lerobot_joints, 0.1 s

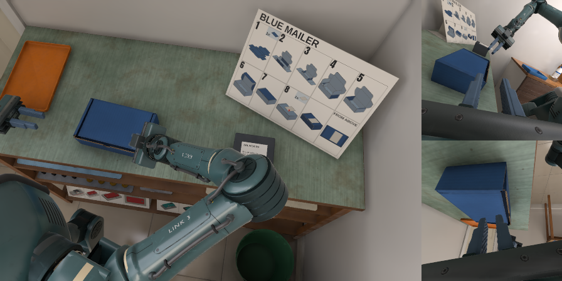R joints 112 32 -143 119 -28 0 89, 393 -29 120, 13 71 -70, -94 -14 -32, 15. L joints 38 82 -89 100 12 64 -133, 322 260 117, 24 -97 0, -95 -23 22, 30. Torso joints 416. Base. Camera 146 -380 984, 36 17 -92, 44 -90 1
{"right_j1.pos": 111.5, "right_j2.pos": 32.0, "right_j3.pos": -142.9, "right_j4.pos": 119.2, "right_j5.pos": -27.5, "right_j6.pos": -0.3, "right_j7.pos": 88.7, "right_grip.pos": 14, "left_j1.pos": 37.8, "left_j2.pos": 82.3, "left_j3.pos": -88.6, "left_j4.pos": 99.8, "left_j5.pos": 11.6, "left_j6.pos": 64.2, "left_j7.pos": -132.5, "left_grip.pos": 28, "t1.pos": 416.1, "forward.pos": 0.0, "left.pos": 0.0, "turn_left.pos": 0.0}

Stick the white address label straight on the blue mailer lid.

{"right_j1.pos": 110.1, "right_j2.pos": 41.1, "right_j3.pos": -145.7, "right_j4.pos": 124.5, "right_j5.pos": -32.7, "right_j6.pos": -8.4, "right_j7.pos": 82.6, "right_grip.pos": 18, "left_j1.pos": 37.8, "left_j2.pos": 82.3, "left_j3.pos": -88.6, "left_j4.pos": 99.8, "left_j5.pos": 11.6, "left_j6.pos": 64.2, "left_j7.pos": -132.5, "left_grip.pos": 28, "t1.pos": 416.1, "forward.pos": -0.1, "left.pos": 0.0, "turn_left.pos": 0.0}
